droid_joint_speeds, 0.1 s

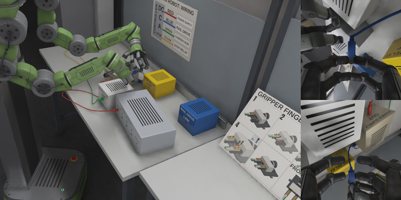R joints -20 -20 62 71 65 -98 -59, 496 103 958, 24 69 -68, -48 69 54, 21, tips 19 -18 131, 18 19 130, -18 19 130, -18 -19 130. L joints 15 -7 53 66 98 -119 -70, 567 112 986, 31 -79 -53, 48 61 -63, 3, tips 19 9 131, 18 -9 129, -18 -5 130, -18 6 129. Torso joints 713. Base. Camera 626 -1205 1726, 0 82 -57, 100 5 7

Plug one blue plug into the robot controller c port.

[-0.09, 0.13, -0.14, -0.08, -0.11, 0.18, -0.19, 0.84, 0.000, -0.010, 0.003, 0.000, 0.000, 0.000, 0.000, 0.000, 0.000, 0.000, 0.000, 0.000, 0.00, 0.00, 0.00, 0.00, 0.00, 0.00, 0.00, 1.00, 0.000, 0.000, 0.000, 0.000, 0.000, 0.000, 0.000, 0.000, 0.000, 0.000, 0.000, 0.000, 0.000, 0.000, 0.000, 0.00]
